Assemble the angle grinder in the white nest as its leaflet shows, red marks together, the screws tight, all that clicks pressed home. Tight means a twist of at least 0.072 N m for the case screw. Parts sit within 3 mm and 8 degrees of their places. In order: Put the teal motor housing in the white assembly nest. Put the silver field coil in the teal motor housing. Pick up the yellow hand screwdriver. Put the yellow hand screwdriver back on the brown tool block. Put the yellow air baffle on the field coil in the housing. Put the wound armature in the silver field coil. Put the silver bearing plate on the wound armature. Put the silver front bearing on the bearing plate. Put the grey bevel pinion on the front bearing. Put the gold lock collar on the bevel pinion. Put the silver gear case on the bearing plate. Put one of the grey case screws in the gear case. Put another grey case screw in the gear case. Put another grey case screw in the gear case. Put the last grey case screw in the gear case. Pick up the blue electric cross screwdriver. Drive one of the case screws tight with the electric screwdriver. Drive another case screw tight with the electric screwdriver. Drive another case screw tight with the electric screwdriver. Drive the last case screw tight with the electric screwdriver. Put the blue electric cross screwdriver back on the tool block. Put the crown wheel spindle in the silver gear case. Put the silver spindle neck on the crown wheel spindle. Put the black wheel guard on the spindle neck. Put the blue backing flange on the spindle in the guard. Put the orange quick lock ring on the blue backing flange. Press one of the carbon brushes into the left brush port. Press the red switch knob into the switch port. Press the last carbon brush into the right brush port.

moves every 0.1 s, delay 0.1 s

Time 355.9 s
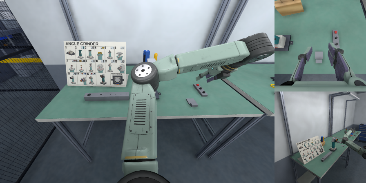C539 R596576371497581559600500504050e513552331 E509539

B524459500
B523462500
B521465500
B519468500
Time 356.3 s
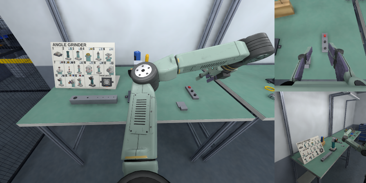C539 R596576372497581559600500504050e513552331 E509539

B517471500
B514475500
B511480500
B509485500
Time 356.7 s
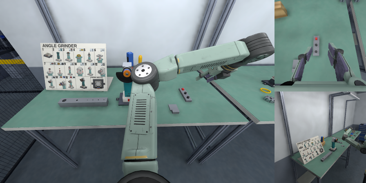C539 R596576371497581559600500504050e510552330 E509539

B506491500
B503496500
hold
hold
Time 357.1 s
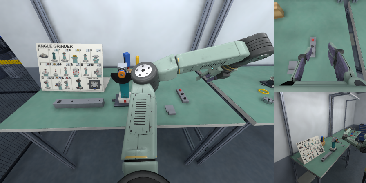C539 R596576372497581559600500504050e511552330 E509539

hold
hold
R494513502492501500483
R487528504483502500500
